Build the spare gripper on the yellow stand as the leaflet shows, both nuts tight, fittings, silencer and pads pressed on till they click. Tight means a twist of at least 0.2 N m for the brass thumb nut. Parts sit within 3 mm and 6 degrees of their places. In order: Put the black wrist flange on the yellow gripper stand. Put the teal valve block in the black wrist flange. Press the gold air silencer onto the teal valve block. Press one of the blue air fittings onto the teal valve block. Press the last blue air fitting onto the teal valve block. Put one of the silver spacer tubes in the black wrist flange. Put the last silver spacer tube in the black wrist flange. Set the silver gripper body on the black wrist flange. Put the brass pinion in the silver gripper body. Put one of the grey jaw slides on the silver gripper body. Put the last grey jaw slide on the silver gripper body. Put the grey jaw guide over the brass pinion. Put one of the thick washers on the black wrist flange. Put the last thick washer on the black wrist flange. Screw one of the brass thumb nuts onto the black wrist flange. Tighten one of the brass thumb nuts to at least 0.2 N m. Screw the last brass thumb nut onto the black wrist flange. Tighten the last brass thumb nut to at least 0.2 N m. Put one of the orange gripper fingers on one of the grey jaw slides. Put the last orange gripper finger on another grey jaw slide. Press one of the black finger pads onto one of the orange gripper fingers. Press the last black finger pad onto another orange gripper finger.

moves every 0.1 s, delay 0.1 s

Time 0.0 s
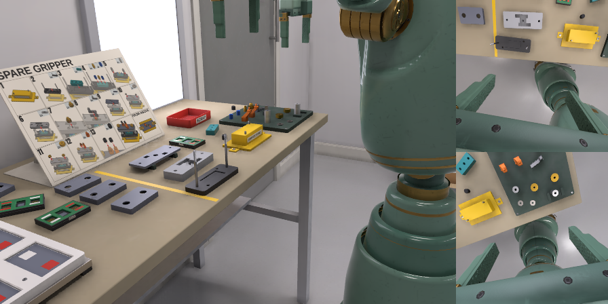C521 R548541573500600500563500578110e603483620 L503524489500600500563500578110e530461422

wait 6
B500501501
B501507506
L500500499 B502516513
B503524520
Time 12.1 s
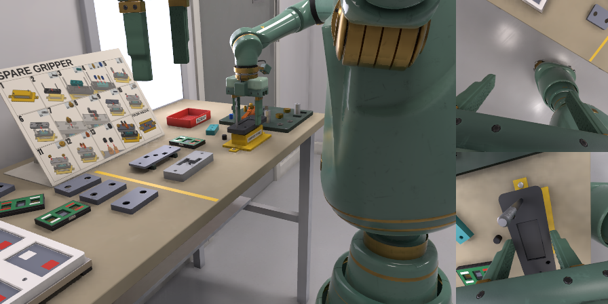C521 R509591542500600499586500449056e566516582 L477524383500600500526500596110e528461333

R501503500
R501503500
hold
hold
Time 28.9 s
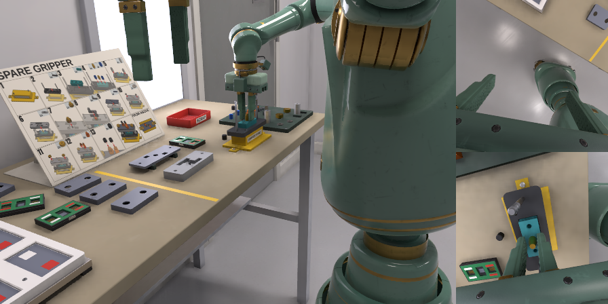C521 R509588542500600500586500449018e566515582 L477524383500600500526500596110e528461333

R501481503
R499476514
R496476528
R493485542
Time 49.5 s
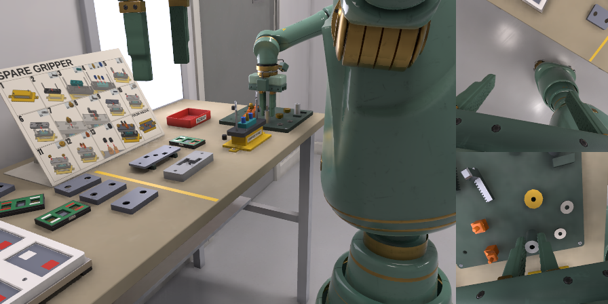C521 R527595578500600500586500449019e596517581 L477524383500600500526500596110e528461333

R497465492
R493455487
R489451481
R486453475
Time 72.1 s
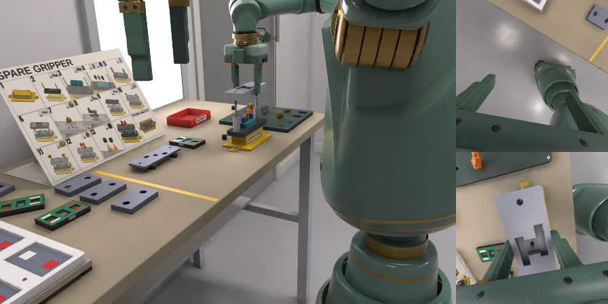C521 R509569542500600500586500449056e569508582 L477524383500600500526500596110e529461333

R500502500
R501502500
R501503499
R501503499
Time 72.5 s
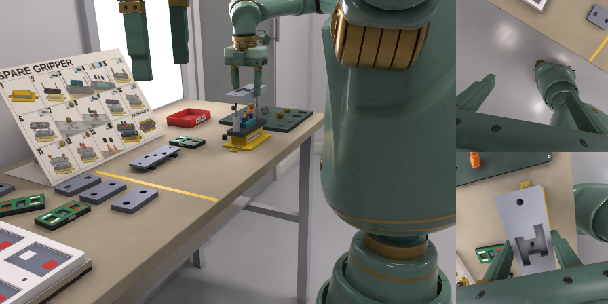C521 R509571542500600500586500449056e569509582 L477524383500600500526500596110e529461333

R501503499
R500503500
R500504500
R501504500
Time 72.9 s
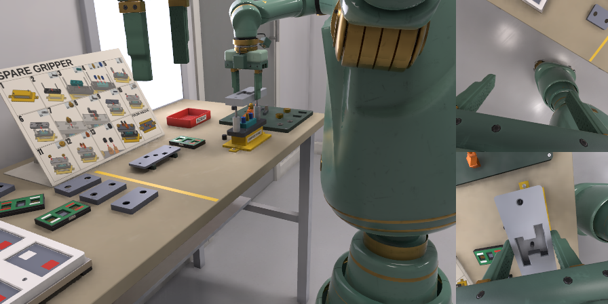C521 R509573542500600500586500449056e569509582 L477524383500600500526500596110e529461333

R501504500
R501504500
R500504500
R500504500
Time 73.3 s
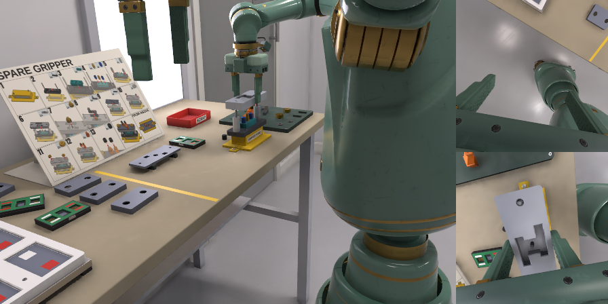C521 R509575542500600500586500449056e569510582 L477524383500600500526500596110e529461333

R500504500
R500506501
R500499500
hold
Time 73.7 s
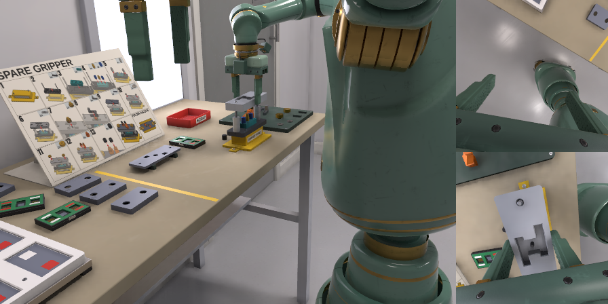C521 R509576542500600500586500449056e569510582 L477524383500600500526500596110e529461333

hold
R501498500
hold
hold
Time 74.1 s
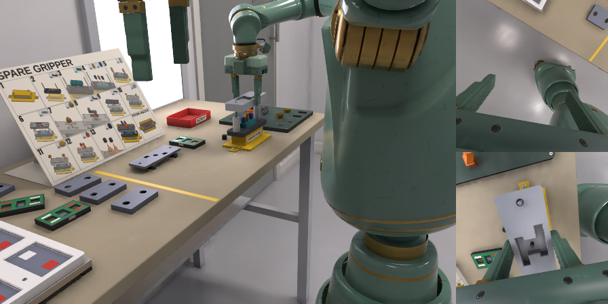C521 R509576542500600500586500449056e569510582 L477524383500600500526500596110e529461333

R501499500
R501501500
R501504500
R500505500
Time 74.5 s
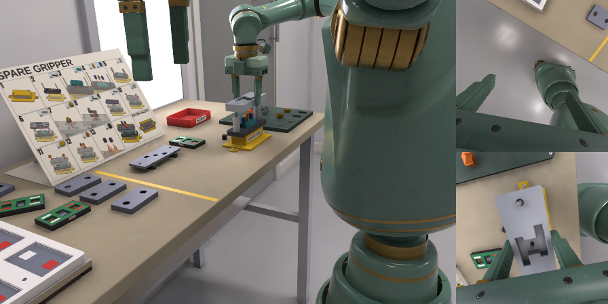C521 R509577542500600500586500449056e569510582 L477524383500600500526500596110e529461333

R500505500
R501504501
R501503501
R501504501
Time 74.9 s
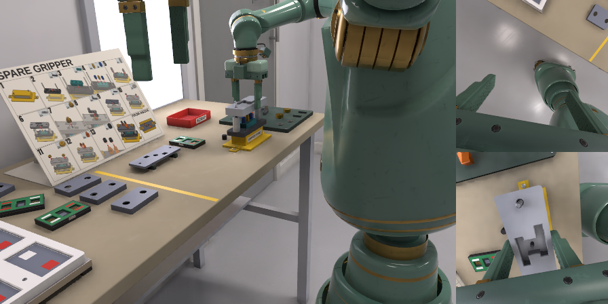C521 R509580542500600500586500449056e568512582 L477524383500600500526500596110e529461333

R501504501
R501503501
R501502501
hold
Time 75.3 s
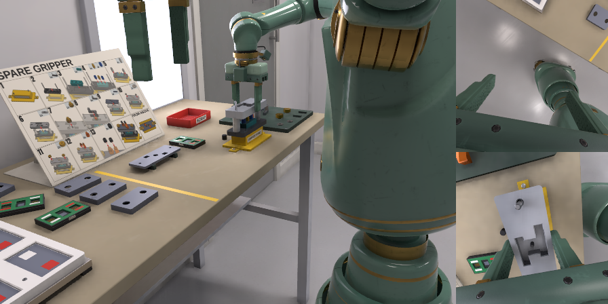C521 R509581542500600500586500449056e568512582 L477524383500600500526500596110e529461333

hold
R501501501
R501501501500500500514
R501501501500500500510
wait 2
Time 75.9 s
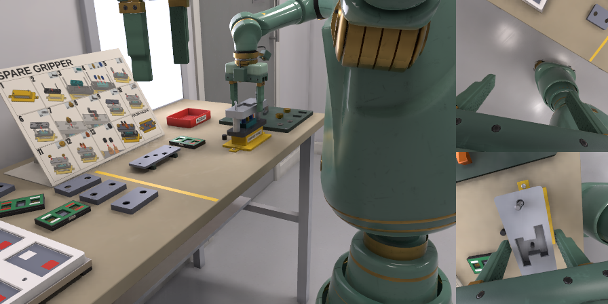C521 R509581542500600499586500449066e568512582 L477524383500600500526500596110e529461333

hold
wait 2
R501490499
R501480500
R502471508501501500500
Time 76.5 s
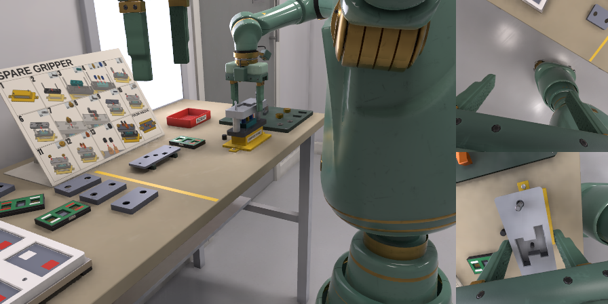C521 R509578542500600499586500449066e569511582 L477524383500600500526500596110e529461333

R503467519
R503473533500502500500
R504483545500504499500
R505494551500504499500
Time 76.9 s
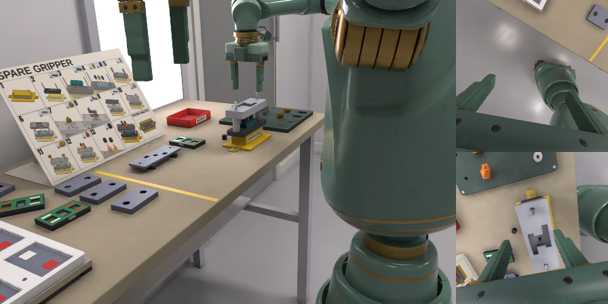C521 R510567550499600500585501447066e575509583 L477524383500600500526500596110e529461333

R506502553500503500460
R508508553501503500460
R509512552501503500460
R507513552501503500500
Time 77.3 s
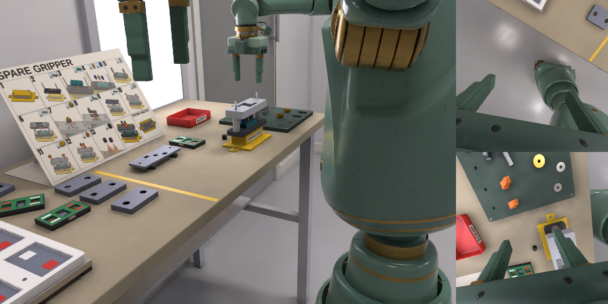C521 R512568576500600499582500442066e585512583 L477524383500600500526500596110e529461333

R505513552501503499500
R505515552501503500476
R506518551501503500500
R507522552501503500500
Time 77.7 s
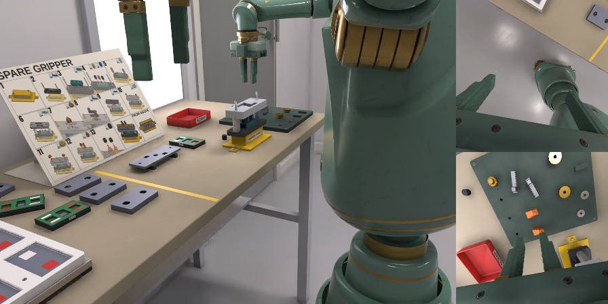C521 R514574599500600499579500439024e584513583 L477524383500600500526500596110e529461333

R506526550501503500500e482500502
R506528544502503500500e481500501
R506526537502502500500
R505522524
